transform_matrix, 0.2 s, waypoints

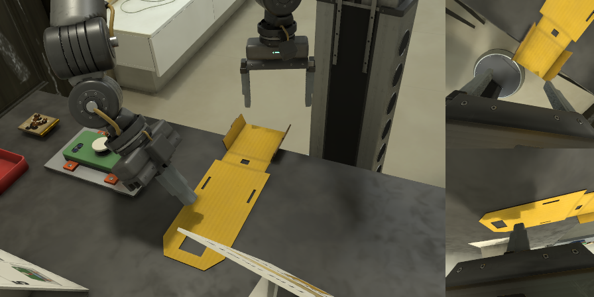R 557 -4 45, -12 59 -80, -98 -20 1, 0. L 278 -5 62, 14 8 -99, 52 -85 0, 107. Base. Camera 863 366 570, -55 -50 -67, -60 79 -10
right matrix: 0.153 -0.980 -0.124 0.557 -0.780 -0.197 0.594 -0.004 -0.606 0.005 -0.795 0.045; gripper: 0.000
left matrix: 0.842 0.521 0.138 0.278 0.514 -0.854 0.083 -0.005 0.161 0.001 -0.987 0.062; gripper: 0.107
base: 0.000 0.000 0.000

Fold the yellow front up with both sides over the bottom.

right matrix: 0.155 -0.980 -0.121 0.568 -0.775 -0.197 0.600 -0.004 -0.612 0.000 -0.791 0.042
left matrix: 0.896 0.405 0.182 0.279 0.398 -0.914 0.075 -0.014 0.197 0.005 -0.980 0.053
